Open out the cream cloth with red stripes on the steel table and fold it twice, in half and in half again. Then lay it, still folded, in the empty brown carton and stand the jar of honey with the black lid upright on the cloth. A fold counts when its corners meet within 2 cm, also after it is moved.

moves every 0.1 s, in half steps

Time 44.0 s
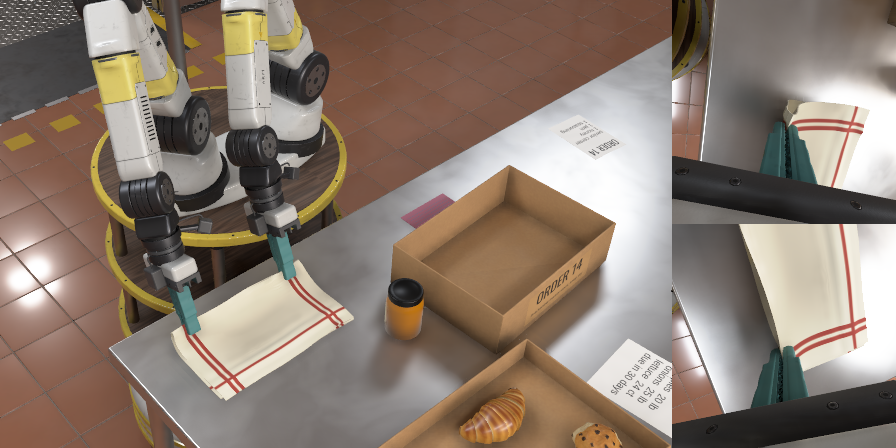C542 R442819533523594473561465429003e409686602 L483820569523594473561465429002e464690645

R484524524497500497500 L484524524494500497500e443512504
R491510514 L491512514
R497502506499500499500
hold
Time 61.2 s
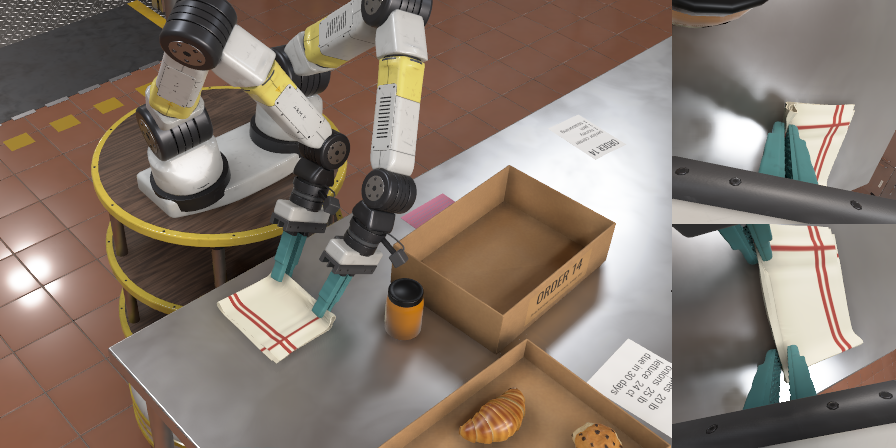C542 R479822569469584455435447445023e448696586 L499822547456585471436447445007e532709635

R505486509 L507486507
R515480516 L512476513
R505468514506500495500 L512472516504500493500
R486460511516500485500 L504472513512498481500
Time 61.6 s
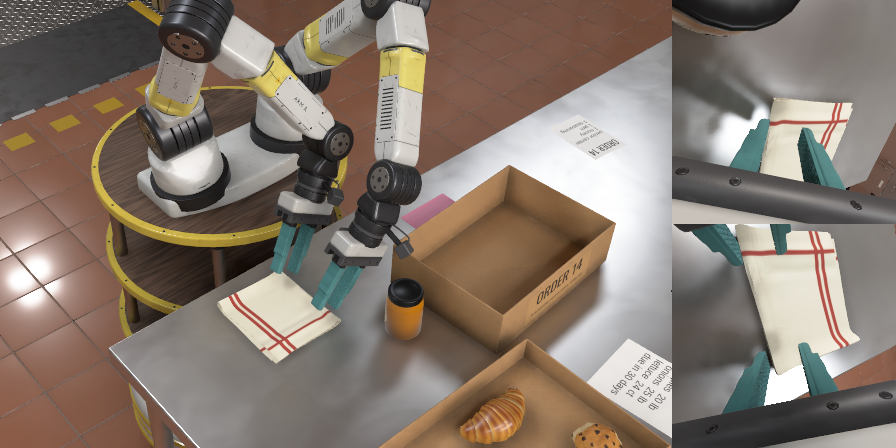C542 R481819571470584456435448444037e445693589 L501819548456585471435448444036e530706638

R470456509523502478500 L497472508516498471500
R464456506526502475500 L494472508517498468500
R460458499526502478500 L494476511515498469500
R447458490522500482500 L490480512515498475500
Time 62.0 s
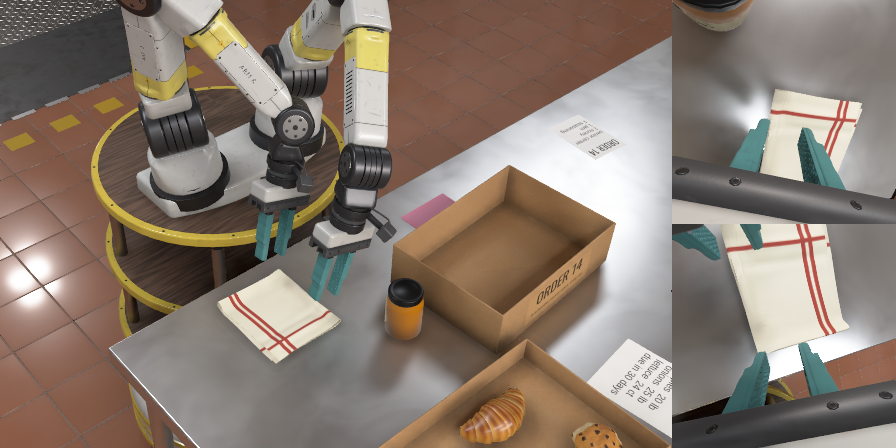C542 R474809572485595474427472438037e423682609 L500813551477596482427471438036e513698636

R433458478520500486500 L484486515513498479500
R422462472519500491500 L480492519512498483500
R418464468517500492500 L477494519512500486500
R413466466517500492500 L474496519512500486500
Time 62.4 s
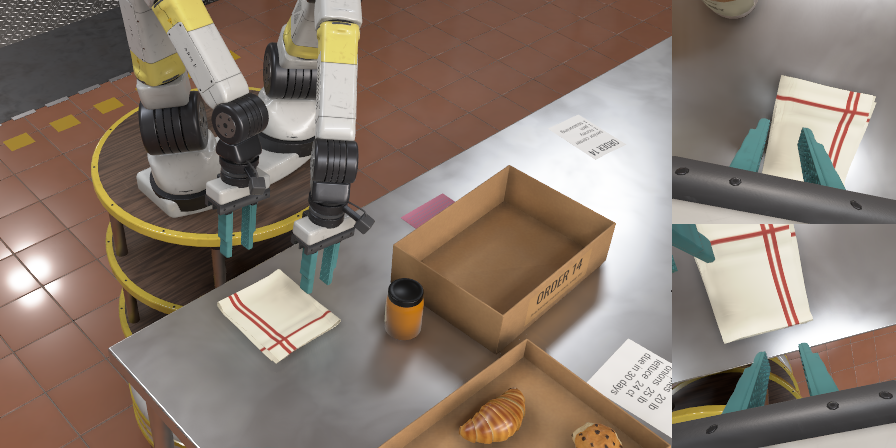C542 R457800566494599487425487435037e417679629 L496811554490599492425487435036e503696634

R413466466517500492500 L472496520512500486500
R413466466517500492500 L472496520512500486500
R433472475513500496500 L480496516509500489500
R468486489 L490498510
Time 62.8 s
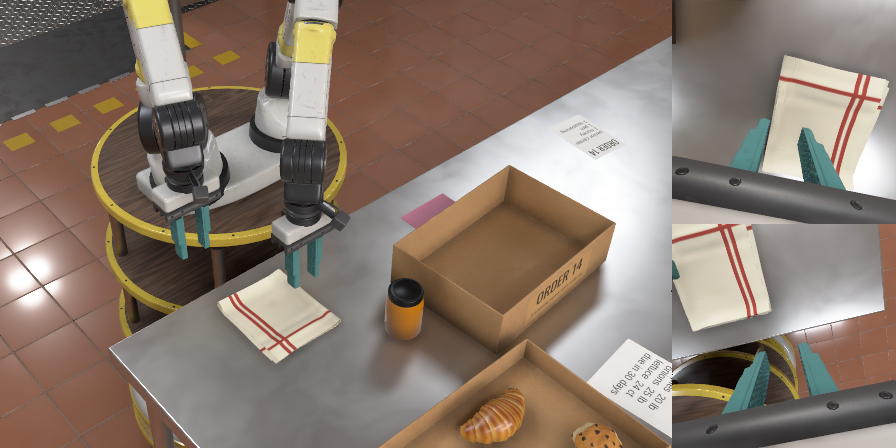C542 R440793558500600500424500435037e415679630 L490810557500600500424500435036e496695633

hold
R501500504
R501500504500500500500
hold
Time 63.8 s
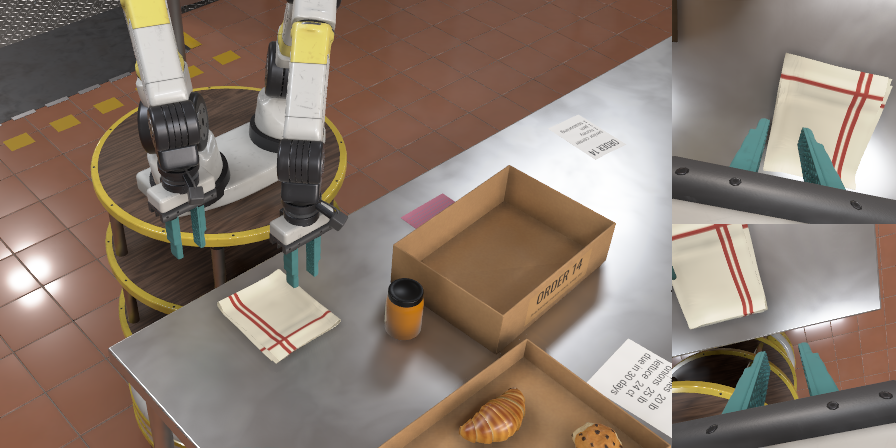C542 R439793558500600500424500435037e415679630 L491810558500600500424500435036e495695632

hold
hold
L501524504500500500506
L503548506500498500500
L503554506500496500500
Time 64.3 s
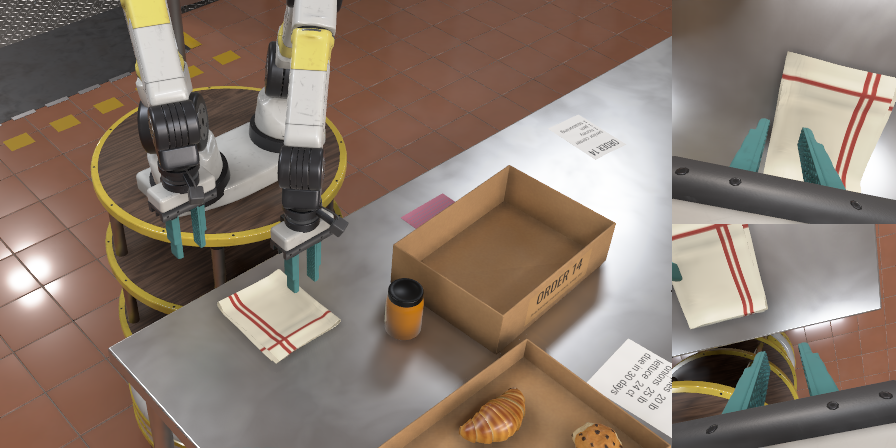C542 R439793558500600500424500435037e415679630 L491814558500600500424500435036e496697630

L501542504
L500532506
L500522503
L500516503
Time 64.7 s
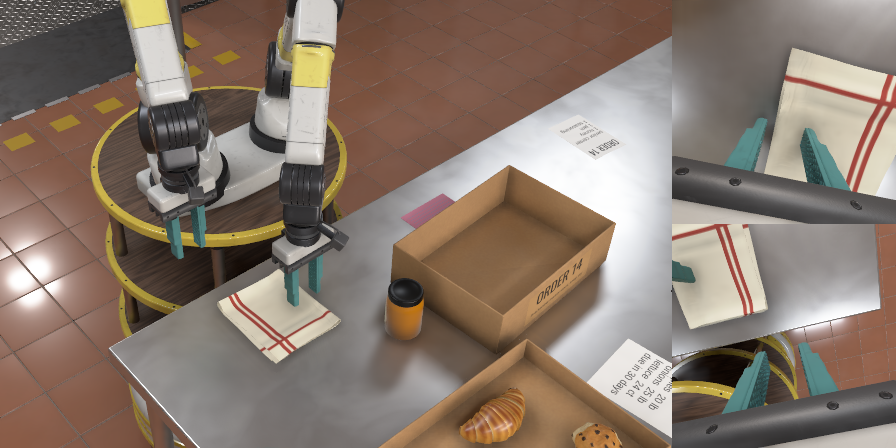C542 R439793558500600500424500435037e415679630 L491824559500600500426500433042e495700627

L500512503500498500500
hold
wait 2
L500502503500500500480
hold
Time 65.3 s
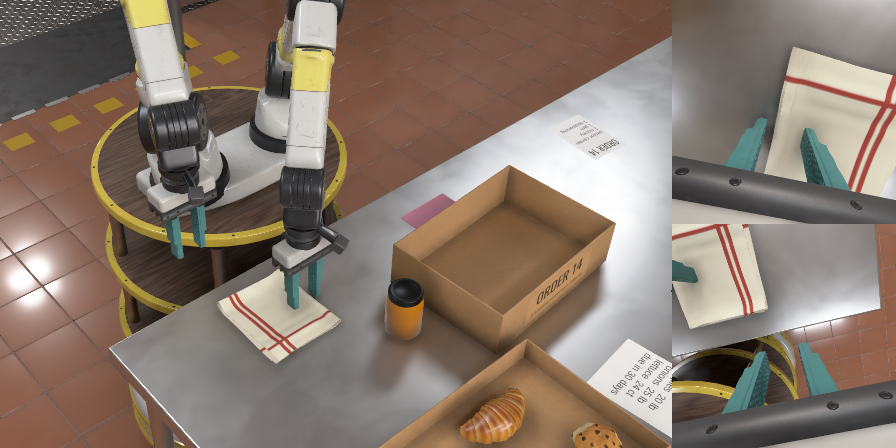C542 R439793558500600500424500435037e415679630 L491825559500600500426500433042e496700626

hold
hold
hold
hold
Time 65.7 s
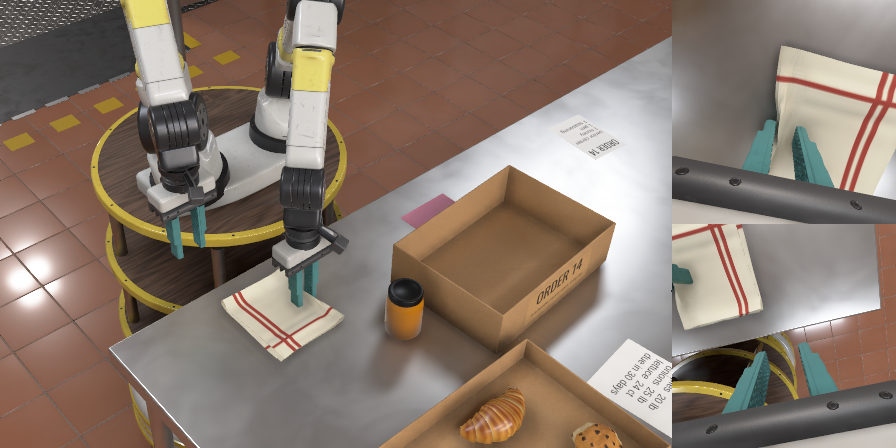C542 R439793558500600500424500435037e415679630 L491825558500600500426500433023e496700626

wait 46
L501498504500500500490
L501496504500500500490
L500496503500500500490
L500494503
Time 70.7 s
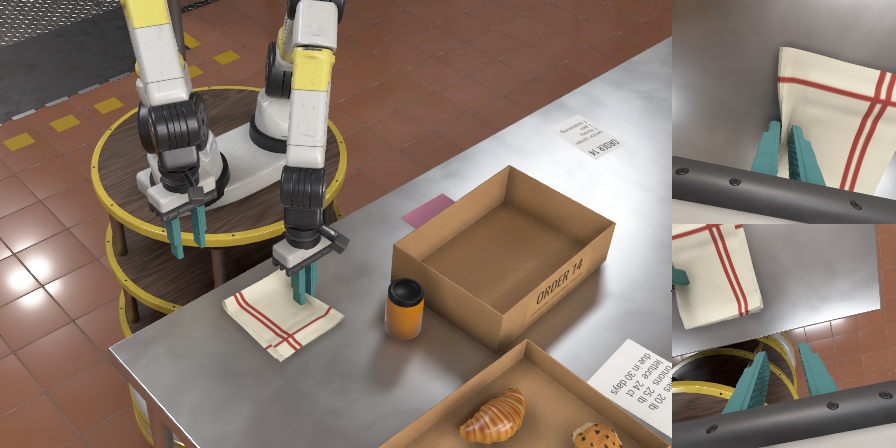C542 R439793558500600500424500435037e415679630 L491825559500600500426500433012e496700626

L500494503499500499494
L500496503499500499494
hold
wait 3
L496482498
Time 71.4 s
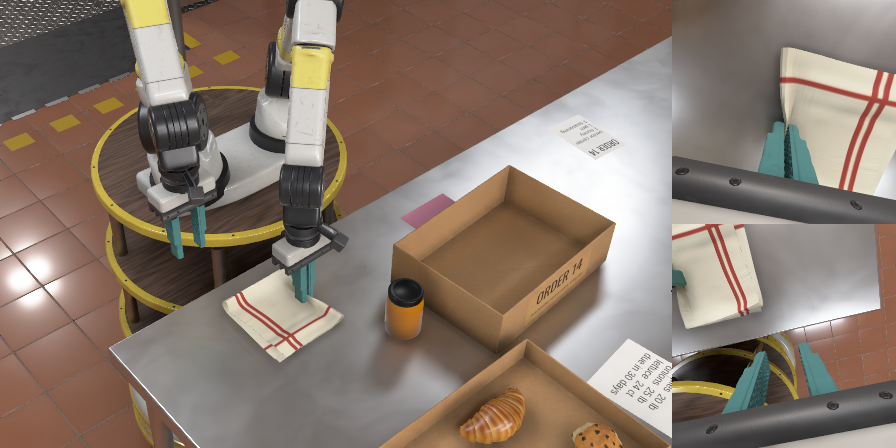C542 R439793558500600500424500435037e415679630 L491824559500600500426500433004e495700627

L493462496
L489448494
L488442493500500500495
L488430493
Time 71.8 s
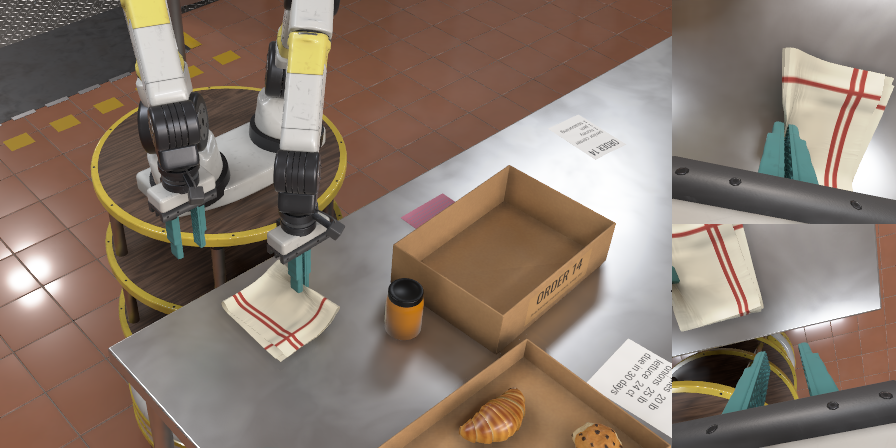C542 R439793558500600500424500435037e415679630 L489814557500600500426500433004e494697630

L492420494
L500414503
L511416512
L521418519
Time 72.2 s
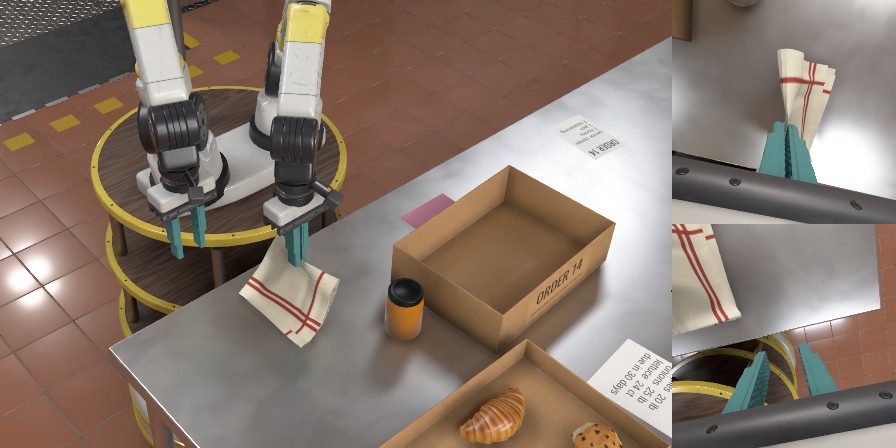C542 R439793558500600500424500435037e415679630 L489796557500600500426500433003e494692638

L523424522
L515454516
L504484507
hold
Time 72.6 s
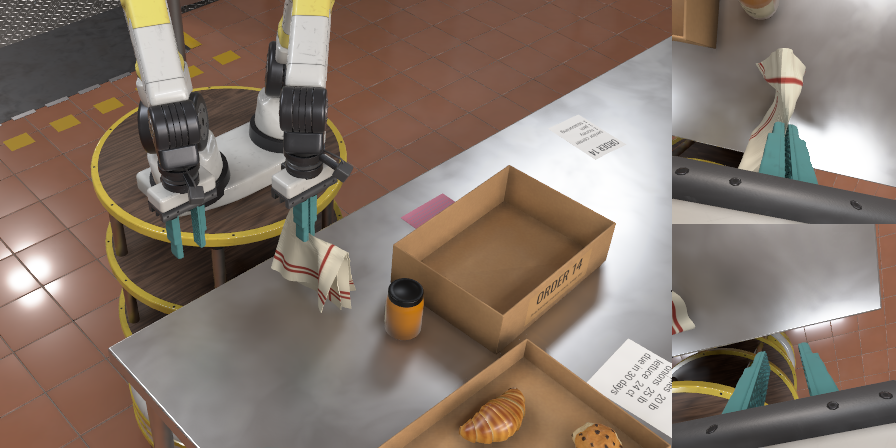C542 R439793558500600500424500435037e415679630 L492786560500600500426500433003e495689643

L500500503
hold
hold
hold
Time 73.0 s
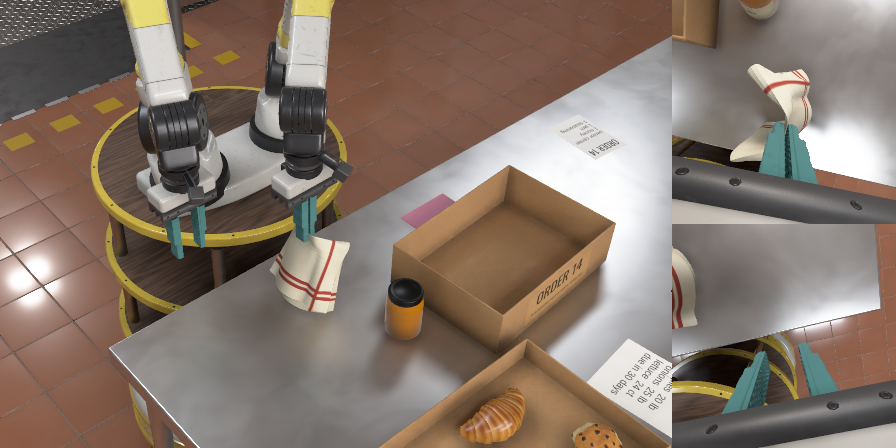C542 R439793558500600500424500435037e415679630 L492786560500600500426500433003e495689643

hold
hold
hold
hold
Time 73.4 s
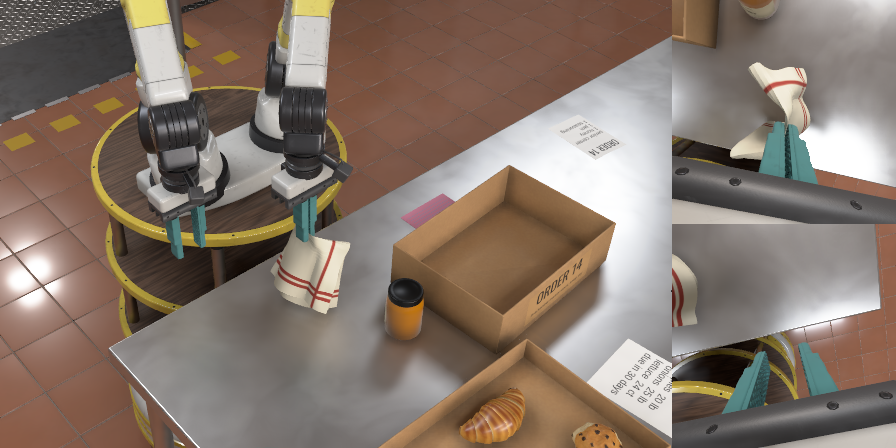C542 R439793558500600500424500435037e415679630 L492786560500600500426500433003e495689643

hold
hold
hold
hold
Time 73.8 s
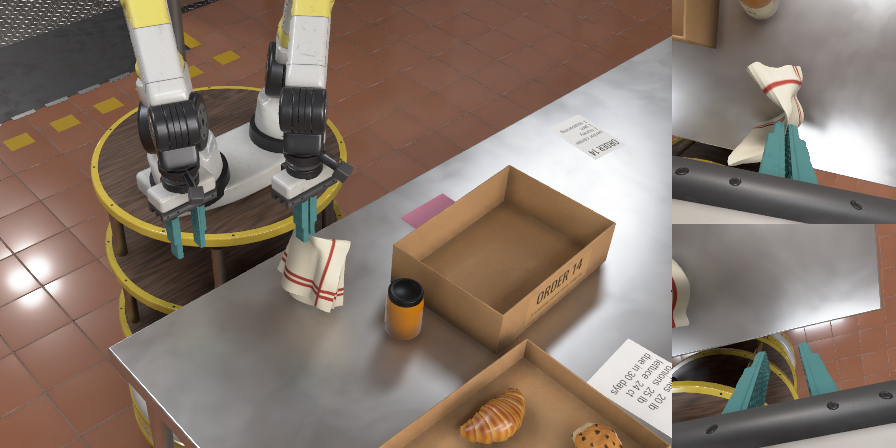C542 R439793558500600500424500435037e415679630 L492786560500600500426500433003e495689643

hold
hold
hold
hold
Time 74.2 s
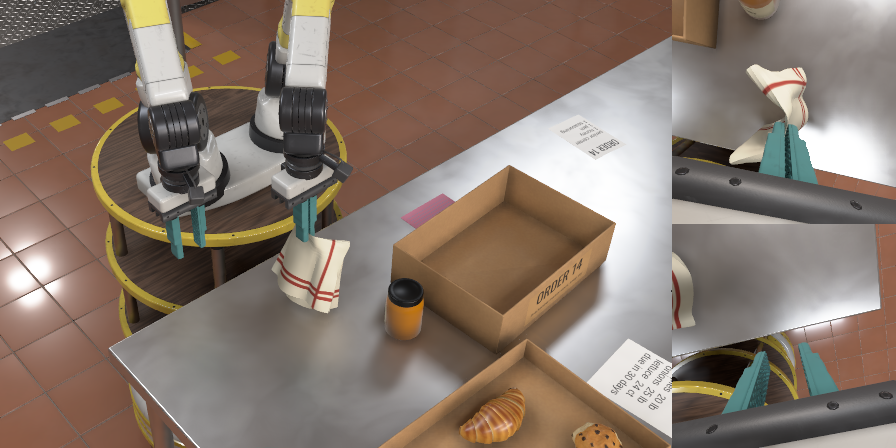C542 R439793558500600500424500435037e415679630 L492786560500600500426500433003e495689643

hold
hold
hold
hold
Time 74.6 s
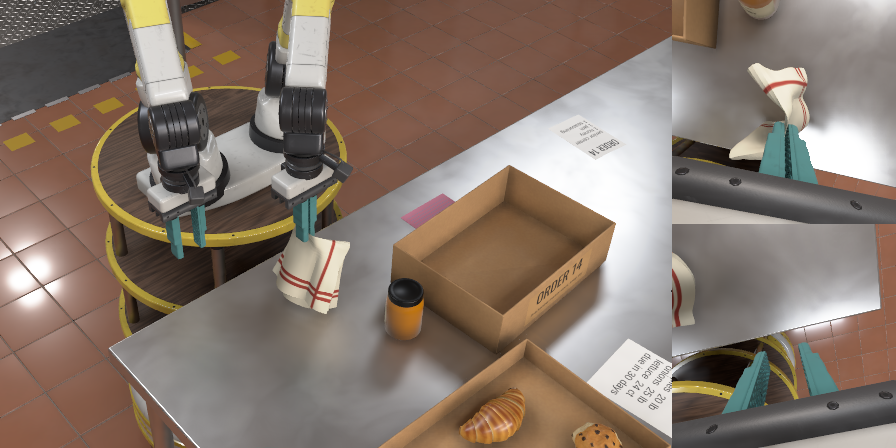C542 R439793558500600500424500435037e415679630 L492786560500600500426500433003e495689643

hold
hold
hold
hold
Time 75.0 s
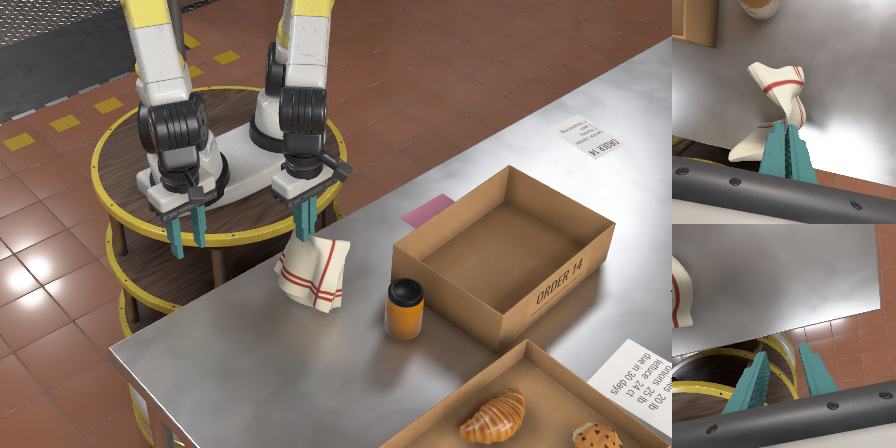C542 R439793558500600500424500435037e415679630 L492786560500600500426500433003e495689643

hold
hold
hold
hold
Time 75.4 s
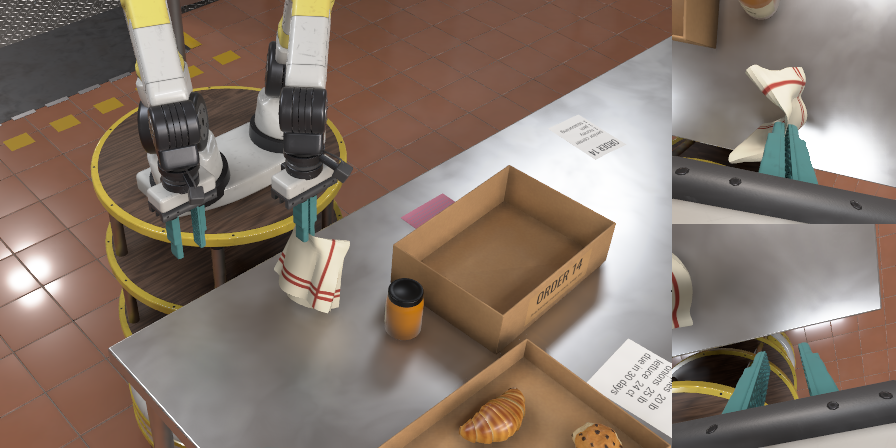C542 R439793558500600500424500435037e415679630 L492786560500600500426500433003e495689643

hold
hold
hold
hold
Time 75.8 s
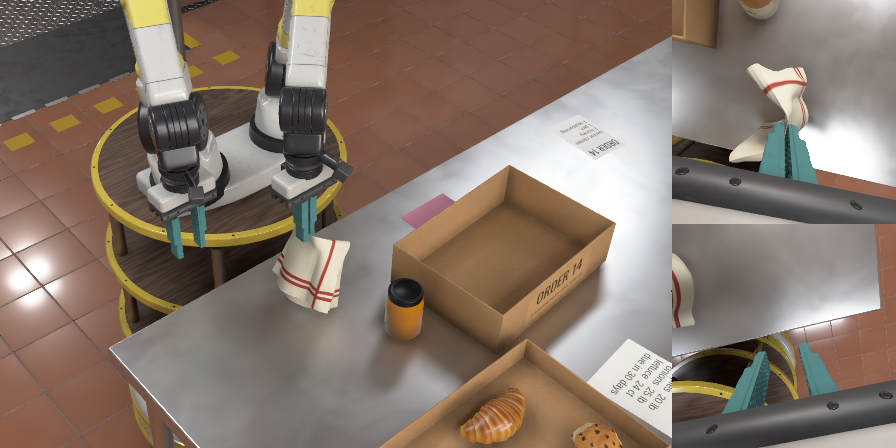C542 R439793558500600500424500435037e415679630 L492786560500600500426500433003e495689643

hold
hold
hold
hold
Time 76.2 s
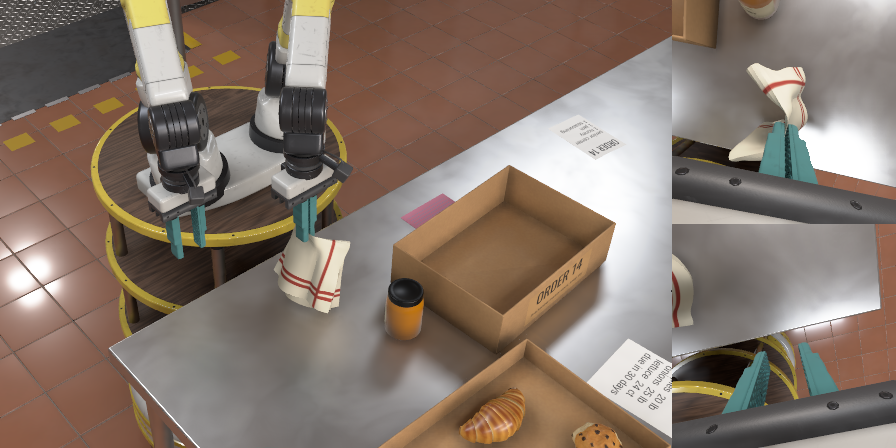C542 R439793558500600500424500435037e415679630 L492786560500600500426500433003e495689643

hold
hold
hold
hold
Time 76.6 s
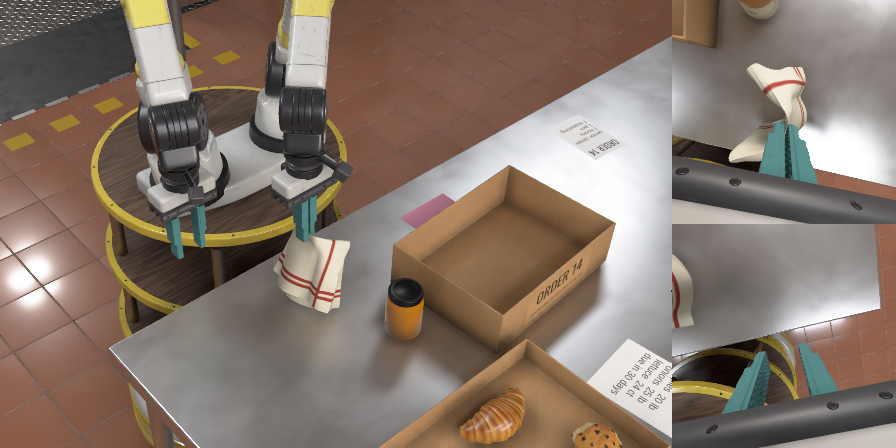C542 R439793558500600500424500435037e415679630 L492786560500600500426500433003e495689643

hold
hold
hold
hold
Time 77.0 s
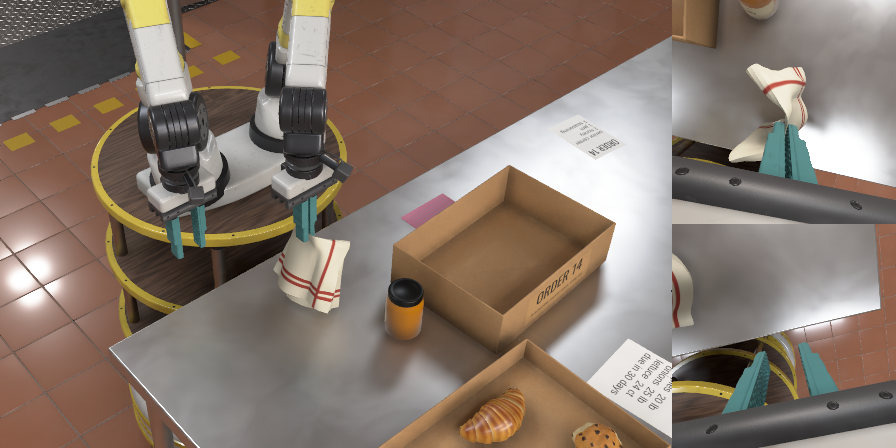C542 R439793558500600500424500435037e415679630 L492786560500600500426500433003e495689643

hold
L524466497
L547434489
L557424488
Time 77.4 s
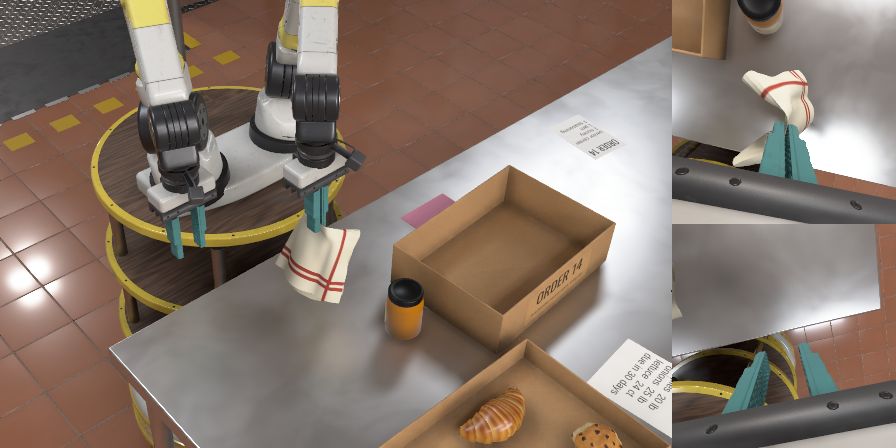C542 R439793558500600500424500435037e415679630 L497779558500600500426500433003e496689644

L557428488
L566434485
L571444482
L580460480500498500500
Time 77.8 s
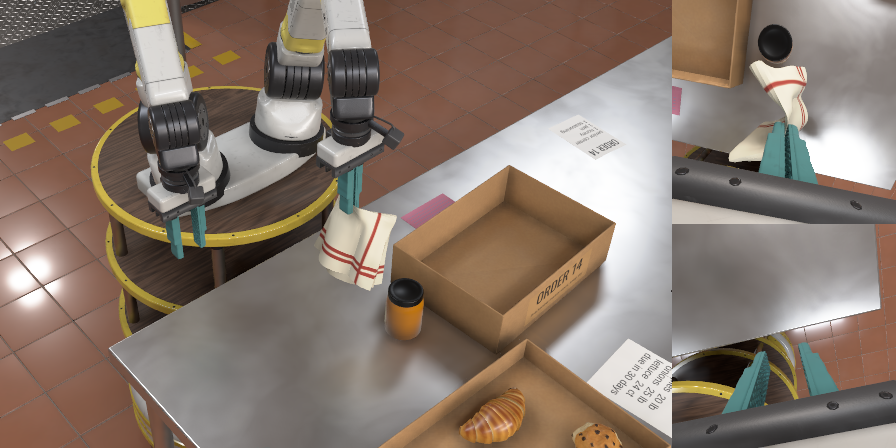C542 R439793558500600500424500435037e415679630 L513764554500600500426500433003e500691642

L584472479
L588482477500498500500
L591488477500496500500
L591492477
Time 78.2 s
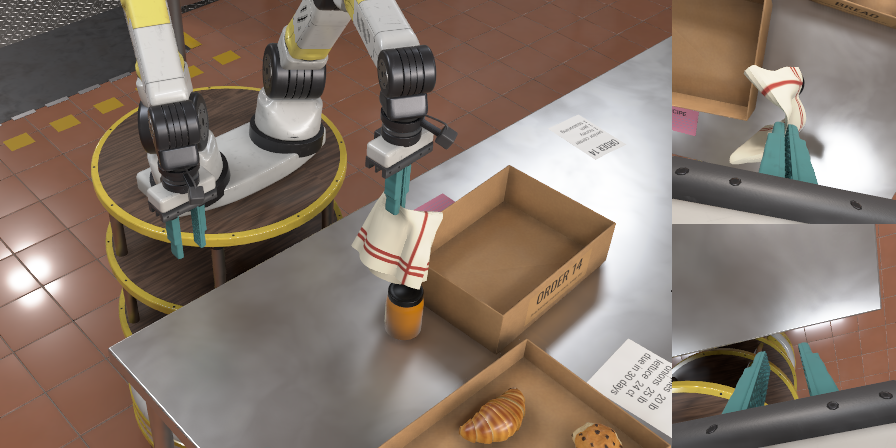C542 R439793558500600500424500435037e415679630 L533760548499600500428500431003e508698634

L587492479499498499500
L578492481499498499500
L568496488
L556510510500498500500
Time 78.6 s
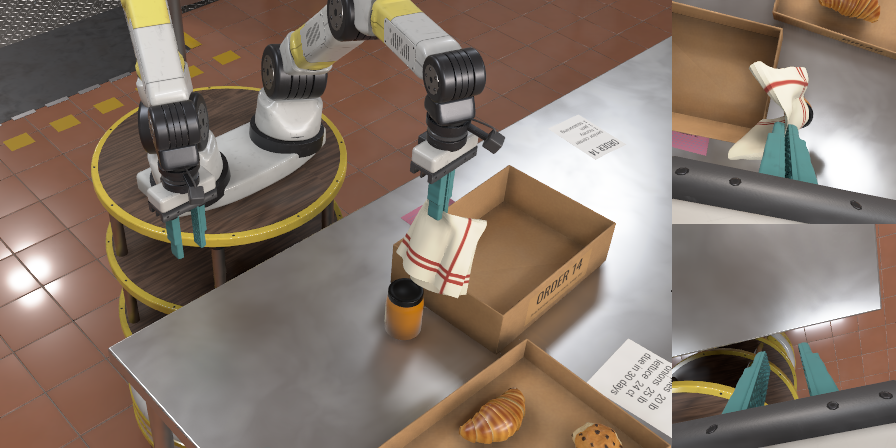C542 R439793558500600500424500435037e415679630 L550760544500600500429500430003e516708625

L547526533
L538534541
L534540539499500499500
L533562535
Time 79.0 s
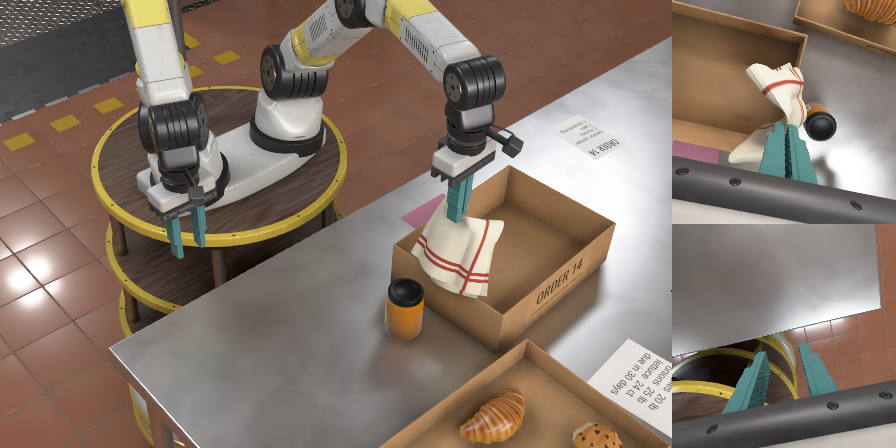C542 R439793558500600500424500435037e415679630 L558768552500600500429500430003e519704631

L531580534
L531590534
L530588535
L534572539
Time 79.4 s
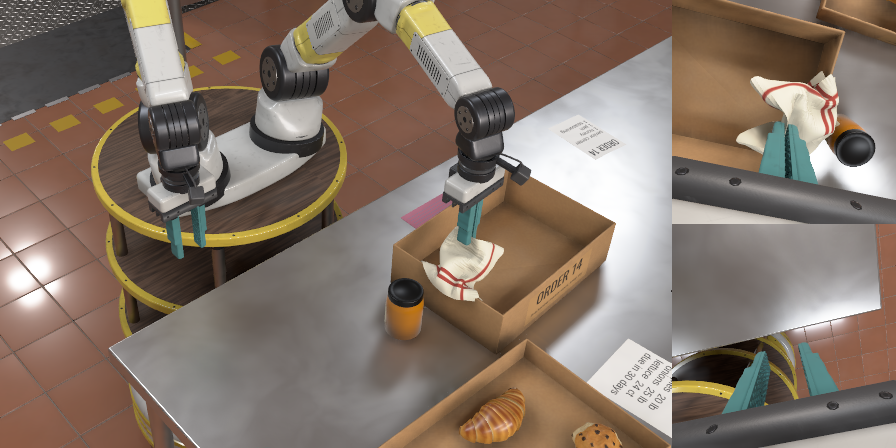C542 R439793558500600500424500435037e415679630 L564786558500600500429500430003e523703635

L540554542499500501500
L542542545491500508500
L544536547484500515500
L542538545478500521500
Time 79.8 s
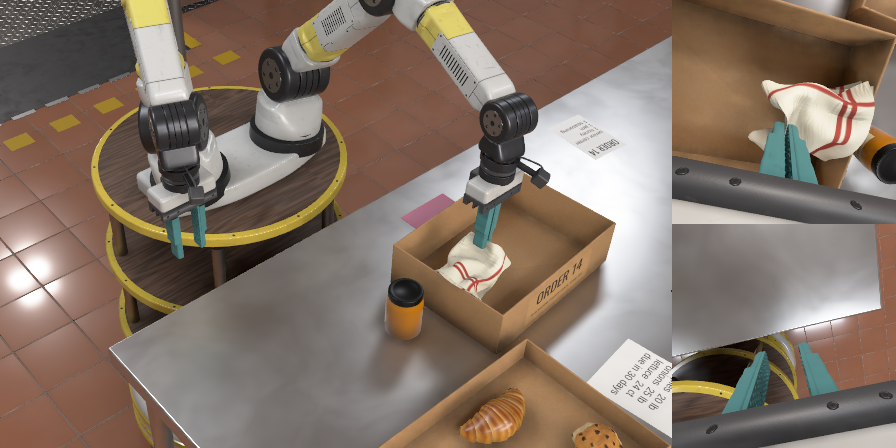C542 R439793558500600500424500435037e415679630 L575797569492599492429489430003e530703641

L541544544478500523500e566518550
L538552541478500523500
L537558539477500522500
L536558538477500522500
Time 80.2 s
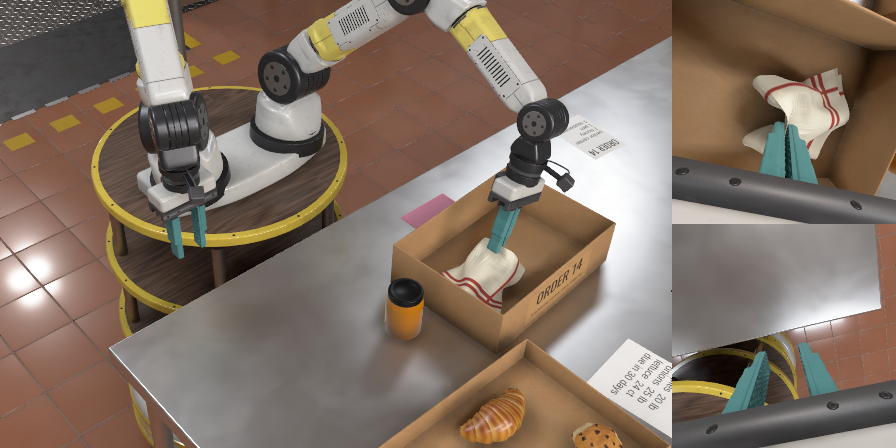C542 R440793558500600500424500435037e415679630 L583810577476594476433466434003e544708652

L533556535478498521500
L527546529483498516500
L519534523485500514500
L512522516490500510500
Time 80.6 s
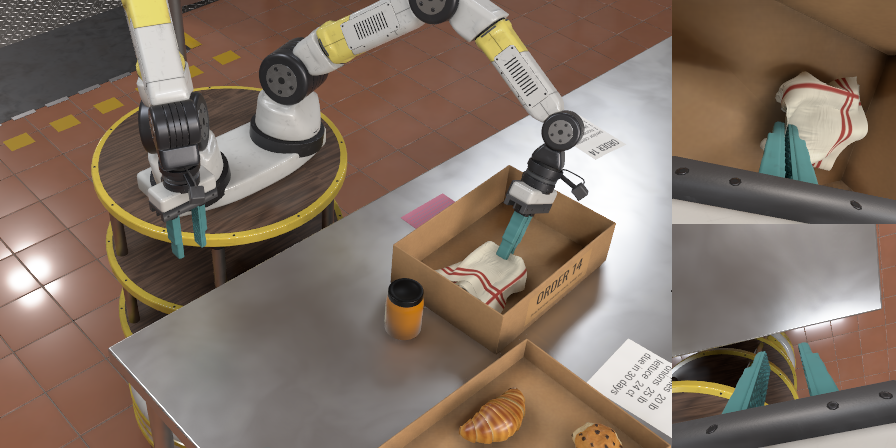C542 R440793558500600500424500435037e415679630 L589819583465587464439450439003e555716659

L508516512493500507500
hold
L499500501499500501500
L497498500
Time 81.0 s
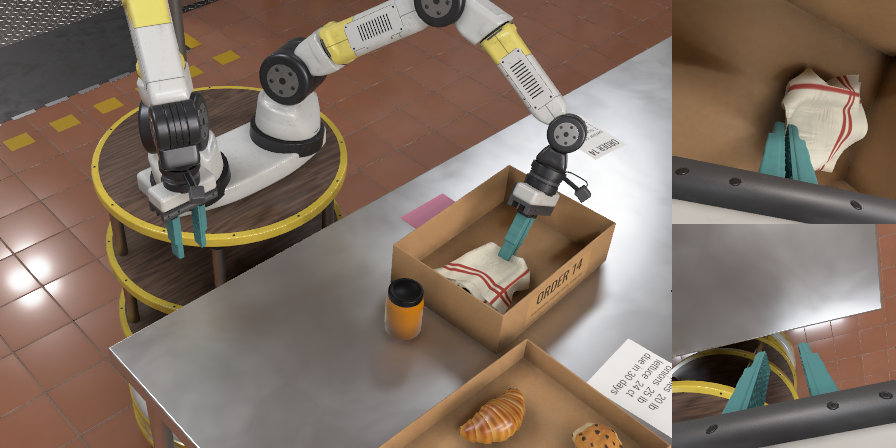C542 R440793558500600500424500435037e415679630 L590821584463585462440447440003e558719661

hold
hold
hold
L497498500
L496498498
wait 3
L499498501500500500533
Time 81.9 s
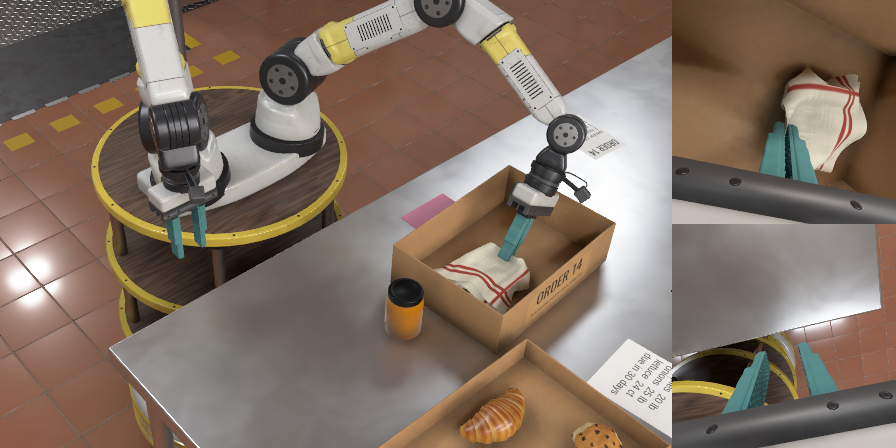C542 R440793558500600500424500435037e415679630 L590821583463585463440447440003e558719660

L500496503
L500494503
L503492506
L507482510
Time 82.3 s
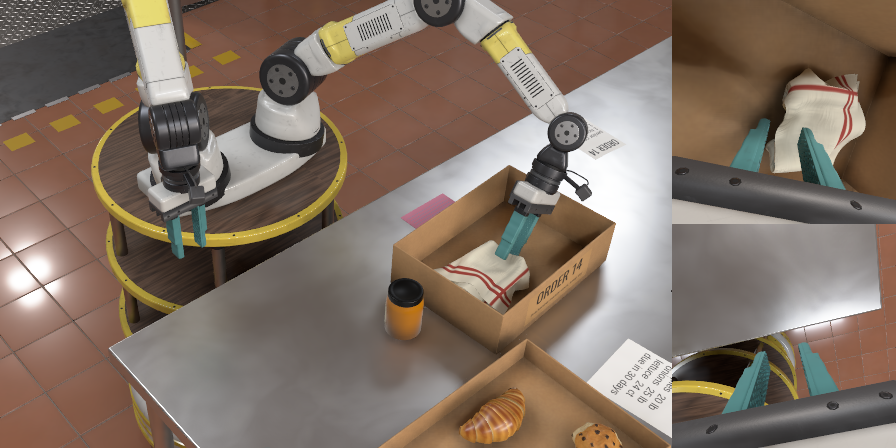C542 R440793558500600500424500435037e415679630 L590819584463585463440447440036e558719661

L511468514501500499500
L508446512512500489500
L498426504521500478500
L479424487525500474500
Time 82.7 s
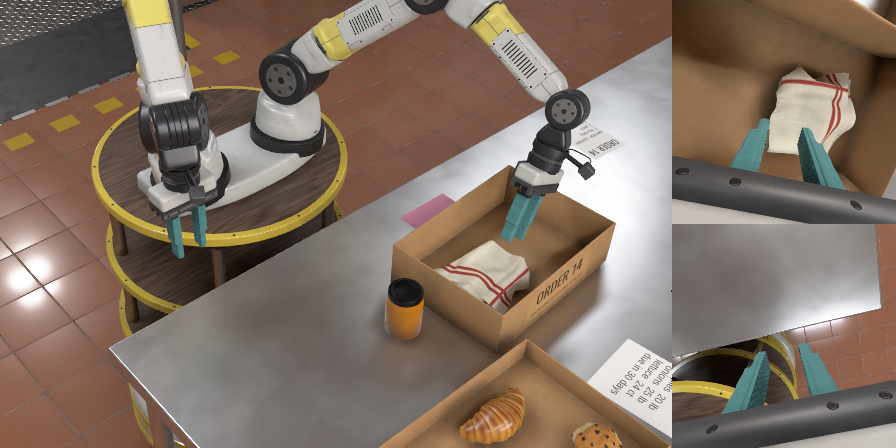C542 R440793558500600500424500435037e415679630 L591807586472592471435460435036e551712660

L461434473528500474500
L453442465528500474500
L449442463526500473500
L449440463526500473500
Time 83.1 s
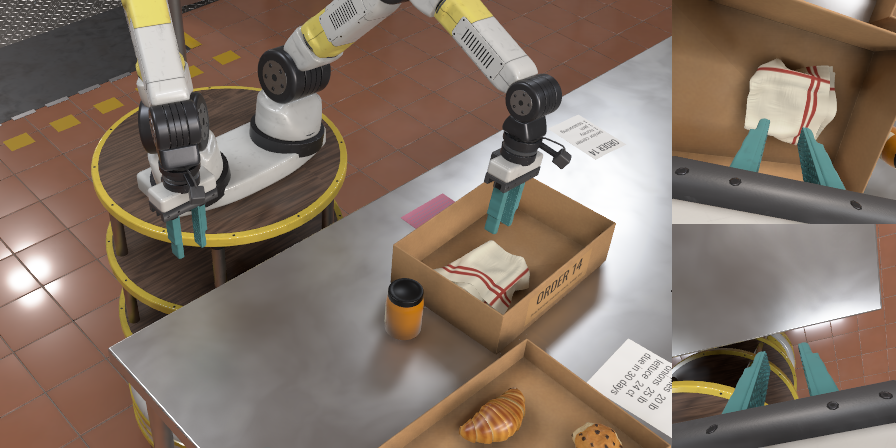C542 R440793558500600500424500435037e415679630 L581794578491599491430487430036e536702651

L453444465523500475500
L470466479515500486500
hold
hold
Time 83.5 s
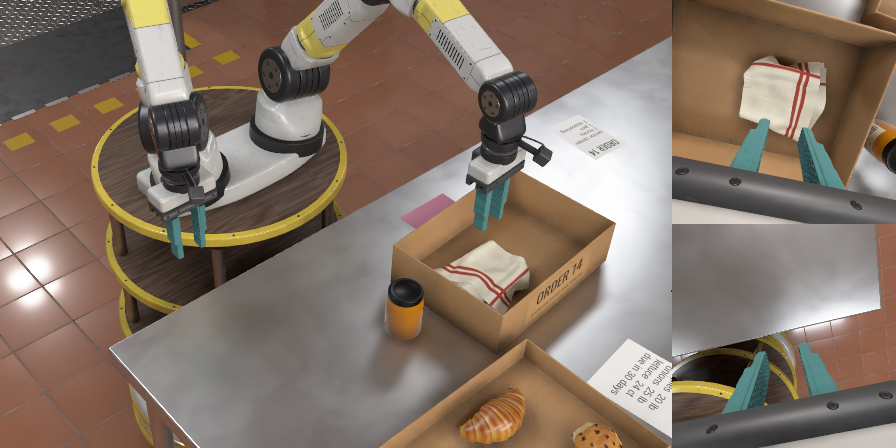C542 R439793558500600500424500435037e415679630 L576788574500600500429500429036e528700645

L500500503500502500500
hold
L500502503499500501510
L511518512490500510500
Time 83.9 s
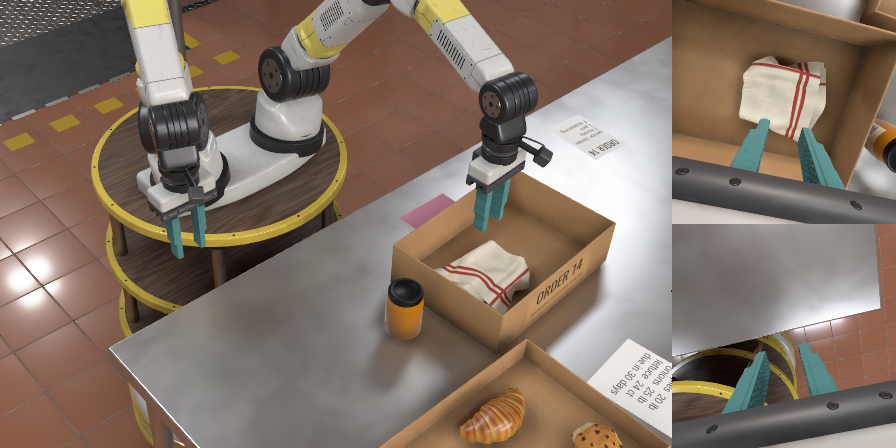C542 R439793558500600500424500435037e415679630 L576789574499600498429498430036e528700645

L525536521480500519500
L533544527475500526500
L530544526474500527500
L529544525474500525500
